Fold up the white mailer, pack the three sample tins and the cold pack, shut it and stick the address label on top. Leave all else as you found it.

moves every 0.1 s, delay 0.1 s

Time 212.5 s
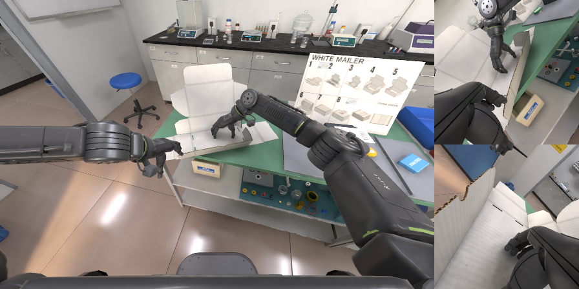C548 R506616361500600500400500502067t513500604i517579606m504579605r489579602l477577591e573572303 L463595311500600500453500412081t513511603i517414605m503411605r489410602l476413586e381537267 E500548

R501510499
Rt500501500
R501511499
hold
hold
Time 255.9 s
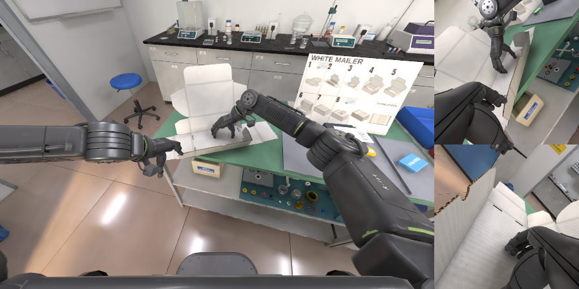C548 R506616362499600501400499501066t513500604i517578605m503579605r489579602l477579590e572572304 L463595311500600500453500412081t513511603i517414605m503411605r489410602l476413586e381537268 E500548

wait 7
Rt502507500
hold
Rm500499501
Rt502507501
hold
Rt502508501
hold
hold
Rt502509501
hold
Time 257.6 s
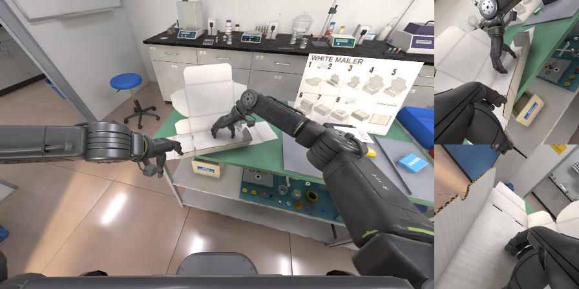C548 R506616362499600501400499501066t513500605i517578605m503579605r489579602l477579590e572572304 L463595311500600500453500412081t513511603i517414605m503411605r489410602l476413586e381537268 E500548

hold
hold
hold
Rt502509501m499499502
hold
hold
hold
Rt502509501
hold
hold
hold
hold
hold
hold
Rt502508501
hold
hold
hold
Rt501507500
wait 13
Rt502508501
Rm500500501
hold
hold
hold
hold
hold
Rm500499502
hold
Rt501508501
hold
hold
hold
Rm499499502
hold
hold
hold
hold
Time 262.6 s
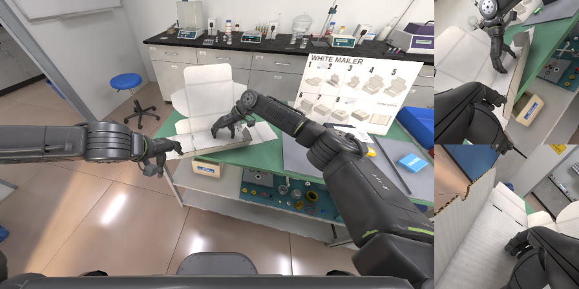C548 R506616362499600501400499501066t513500604i517578605m503579605r489579602l477579590e572572304 L463595311500600500453500412081t513511603i517414605m503411605r489410602l476413586e381537268 E500548

hold
Rt502507500
hold
hold
hold
Rm500500501
hold
hold
Rt501508501
hold
hold
Rt501509501
hold
hold
hold
Rm499499502
hold
Rt502509501
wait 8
Rt502508500
hold
Rm500498501
Rt502508501
hold
